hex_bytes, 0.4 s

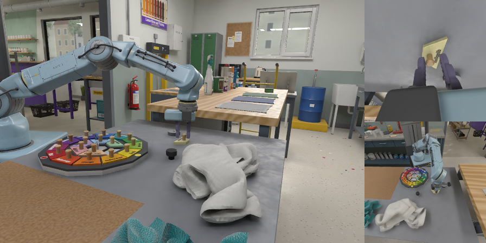R 22 235 800, 0 100 0, -100 0 9, 26. Base. Camera 268, 1 23 97, 100 -3 0

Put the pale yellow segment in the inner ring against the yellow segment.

8007FA80D800800800D97800800800
